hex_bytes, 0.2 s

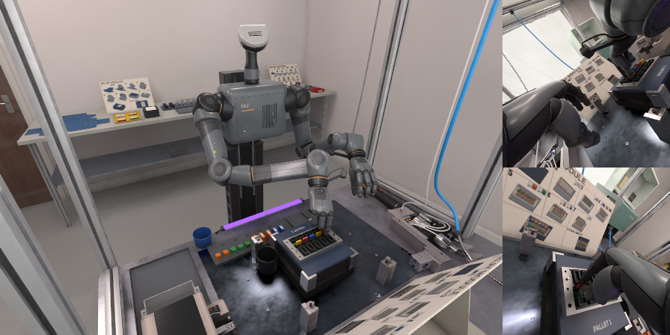R 219 569 637, 2 99 -12, -13 -12 -98, 0, tips 15 39 123, 24 53 125, 6 45 63, -14 42 56. L 378 528 783, -2 88 -47, 1 47 88, 55, tips 17 -11 124, 27 -82 125, 6 -83 125, -16 -84 121. Base. Camera 692, -1 47 88, 100 3 0

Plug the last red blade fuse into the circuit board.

7FF80F7D7800800800FFF7FC7D48008018237F88008008008008008008008008008008008006CA800800800800800800800800800800800800800800800
